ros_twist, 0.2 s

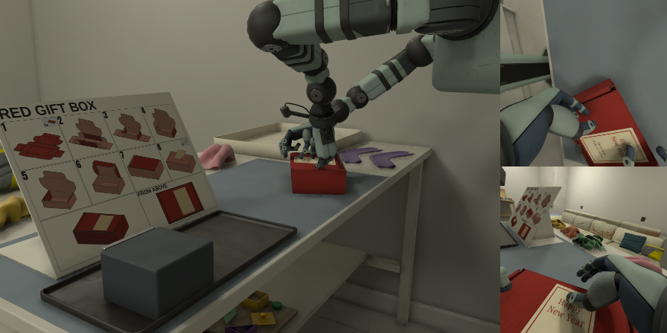R 538 -11 860, -23 61 -76, 85 50 14, 30, tips 13 18 104, 20 61 105, 5 61 106, -8 34 56. L 437 30 866, 60 -51 -62, 63 -17 76, 5, tips 12 -29 104, 12 -56 107, 5 -37 63, -8 -34 56. Base. Camera -220 1002 1123, 66 -72 -23, -74 -67 1

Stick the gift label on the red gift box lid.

right_twist: {linear: {x: 0.005, y: 0.004, z: -0.023}, angular: {x: 0.00, y: 0.00, z: 0.00}}
right_gripper: {position: 0.030}
right_thumb: {thumb_x: 0.000, thumb_y: 0.000, thumb_z: 0.000}
right_index: {index_x: 0.000, index_y: 0.000, index_z: 0.000}
right_middle: {middle_x: 0.000, middle_y: 0.000, middle_z: 0.000}
right_ring: {ring_x: 0.000, ring_y: 0.000, ring_z: 0.000}
left_twist: {linear: {x: -0.026, y: -0.057, z: 0.067}, angular: {x: 0.09, y: -0.10, z: -0.06}}
left_gripper: {position: 0.014}
left_thumb: {thumb_x: 0.000, thumb_y: 0.000, thumb_z: 0.000}
left_index: {index_x: 0.000, index_y: 0.000, index_z: 0.000}
left_middle: {middle_x: 0.000, middle_y: 0.000, middle_z: 0.000}
left_ring: {ring_x: 0.000, ring_y: 0.000, ring_z: 0.000}
cmd_vel: {linear: {x: 0.000, y: 0.000}, angular: {z: 0.00}}
